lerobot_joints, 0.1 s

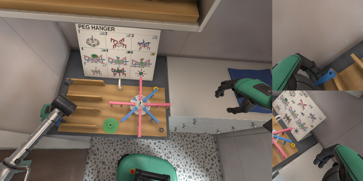R joints 158 35 -133 111 -59 46 -151, 452 -68 348, -1 -1 -100, 87 50 -2, 40, tips 15 19 124, 23 74 125, 7 74 125, -10 41 66, -22 39 60. L joints 101 95 -109 110 51 -96 115, 346 566 98, -1 1 -100, 15 -99 -1, 7, tips 15 -37 124, 23 -59 125, 6 -58 125, -9 -40 59, -21 -40 54. Torso joints 322. Base. Camera 256 215 747, 40 2 -92, 18 -98 6
{"right_j1.pos": 158.2, "right_j2.pos": 35.2, "right_j3.pos": -133.4, "right_j4.pos": 111.2, "right_j5.pos": -59.4, "right_j6.pos": 46.4, "right_j7.pos": -151.3, "right_grip.pos": 42, "right_thumb_x.pos": 15.1, "right_thumb_y.pos": 19.1, "right_thumb_z.pos": 124.4, "right_index_x.pos": 23.4, "right_index_y.pos": 74.4, "right_index_z.pos": 125.5, "right_middle_x.pos": 6.7, "right_middle_y.pos": 74.0, "right_middle_z.pos": 125.3, "right_ring_x.pos": -10.1, "right_ring_y.pos": 40.6, "right_ring_z.pos": 66.3, "right_little_x.pos": -21.8, "right_little_y.pos": 38.9, "right_little_z.pos": 59.9, "left_j1.pos": 101.0, "left_j2.pos": 94.7, "left_j3.pos": -109.5, "left_j4.pos": 109.5, "left_j5.pos": 51.4, "left_j6.pos": -95.8, "left_j7.pos": 115.2, "left_grip.pos": 7, "left_thumb_x.pos": 15.4, "left_thumb_y.pos": -36.9, "left_thumb_z.pos": 124.0, "left_index_x.pos": 23.4, "left_index_y.pos": -59.0, "left_index_z.pos": 124.9, "left_middle_x.pos": 5.8, "left_middle_y.pos": -58.2, "left_middle_z.pos": 124.7, "left_ring_x.pos": -9.4, "left_ring_y.pos": -40.1, "left_ring_z.pos": 58.8, "left_little_x.pos": -21.2, "left_little_y.pos": -40.1, "left_little_z.pos": 53.9, "t1.pos": 321.6, "forward.pos": 0.0, "left.pos": 0.0, "turn_left.pos": 0.0}

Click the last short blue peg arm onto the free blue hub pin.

{"right_j1.pos": 158.2, "right_j2.pos": 35.3, "right_j3.pos": -133.4, "right_j4.pos": 111.2, "right_j5.pos": -59.4, "right_j6.pos": 46.4, "right_j7.pos": -151.3, "right_grip.pos": 41, "right_thumb_x.pos": 15.2, "right_thumb_y.pos": 19.0, "right_thumb_z.pos": 124.4, "right_index_x.pos": 23.6, "right_index_y.pos": 73.8, "right_index_z.pos": 125.6, "right_middle_x.pos": 6.8, "right_middle_y.pos": 74.2, "right_middle_z.pos": 125.3, "right_ring_x.pos": -10.2, "right_ring_y.pos": 40.9, "right_ring_z.pos": 66.2, "right_little_x.pos": -21.5, "right_little_y.pos": 38.9, "right_little_z.pos": 60.0, "left_j1.pos": 101.3, "left_j2.pos": 94.8, "left_j3.pos": -108.8, "left_j4.pos": 109.7, "left_j5.pos": 51.7, "left_j6.pos": -96.7, "left_j7.pos": 114.8, "left_grip.pos": 0, "left_thumb_x.pos": 17.4, "left_thumb_y.pos": -56.4, "left_thumb_z.pos": 116.4, "left_index_x.pos": 21.7, "left_index_y.pos": -48.5, "left_index_z.pos": 121.1, "left_middle_x.pos": 5.4, "left_middle_y.pos": -48.6, "left_middle_z.pos": 120.1, "left_ring_x.pos": -9.4, "left_ring_y.pos": -40.9, "left_ring_z.pos": 57.3, "left_little_x.pos": -21.1, "left_little_y.pos": -40.8, "left_little_z.pos": 52.9, "t1.pos": 321.6, "forward.pos": 0.0, "left.pos": 0.0, "turn_left.pos": 0.0}
